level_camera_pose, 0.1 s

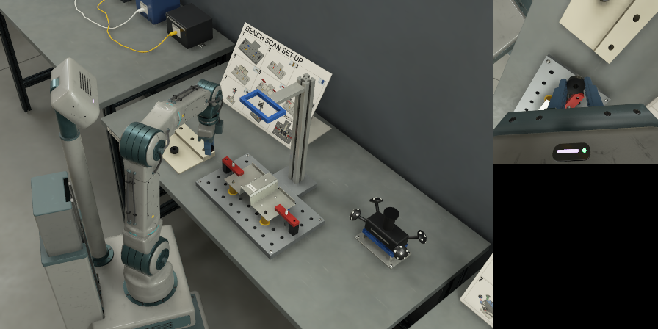R -100 1386 1471, 0 100 1, 17 -1 99, 29. Base. Camera 1504, 1 70 71, 100 -2 0
R475847618500600501517499599029 B500500500

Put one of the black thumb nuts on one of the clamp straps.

R487846612500600500489500599000
